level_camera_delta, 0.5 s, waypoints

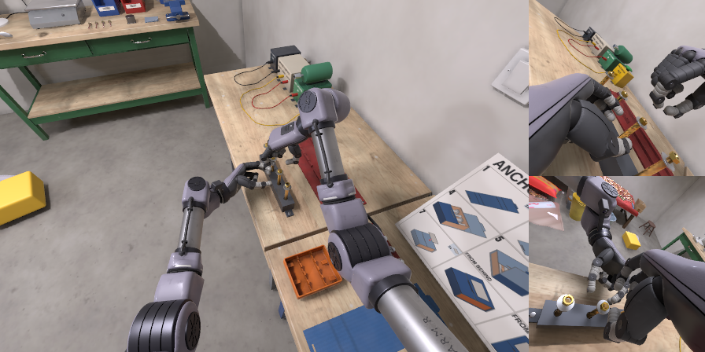R 48 525 461, 0 100 0, -100 0 8, 15, tips 16 26 108, 23 67 110, 5 44 74, -11 40 66, -27 38 59. L 10 580 456, 99 16 2, 2 0 -100, 36, tips 15 -22 125, 23 -72 125, 5 -73 125, -11 -40 66, -27 -38 60. Base. Head -16 52. Camera 1457, 0 78 62, 100 0 0

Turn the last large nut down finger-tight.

R500500500500500500501t499500500i500500500m500500500r500500500l500500500 L500500500500500500499t500500500i500500500m500500500r500500499l500500500 B474499500
